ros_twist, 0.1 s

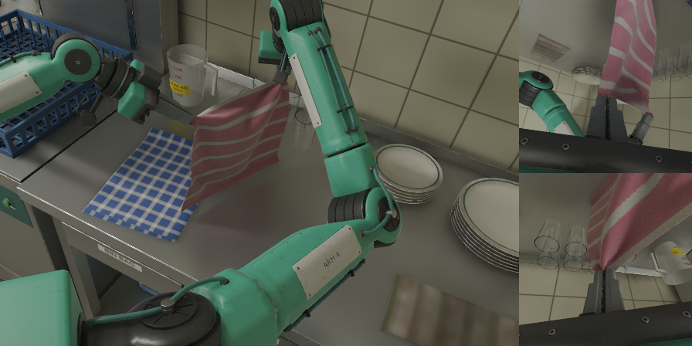R 632 -584 303, 44 -15 -89, 32 95 0, 2. L 527 -354 303, -14 -80 -58, 98 -17 1, 3. Camera -153 -229 831, 66 -28 -69, -31 -95 9

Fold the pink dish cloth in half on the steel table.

right_twist: {linear: {x: 0.000, y: 0.000, z: 0.000}, angular: {x: 0.00, y: 0.00, z: 0.00}}
right_gripper: {position: 0.004}
left_twist: {linear: {x: 0.000, y: 0.000, z: 0.000}, angular: {x: 0.00, y: 0.00, z: 0.00}}
left_gripper: {position: 0.004}
